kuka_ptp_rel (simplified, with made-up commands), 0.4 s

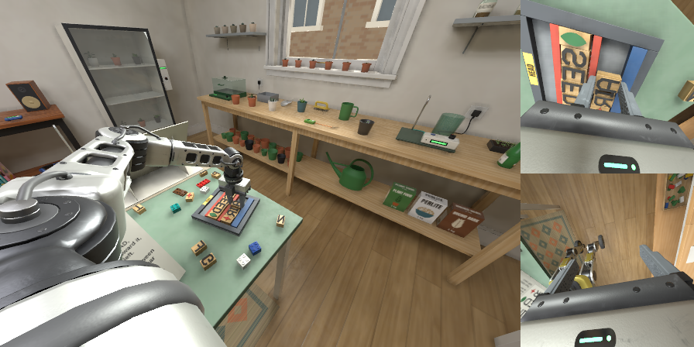R joints -3 115 31 113 -56 103 -146, 312 -345 1241, 0 0 -100, 0 -100 0, 110. L joints 72 69 -98 81 -93 65 31, 426 449 866, -1 0 -100, 30 -95 0, 41. Torso joints 486. Base. Head 40 36. Camera 107 56 1374, 62 52 -59, 64 -77 0

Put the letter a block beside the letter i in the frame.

L: PTP_REL {A1 -0.66, A2 0.18, A3 -0.22, A4 0.47, A5 -0.32, A6 -0.85, A7 0.42}
L: GRIP(31.0)
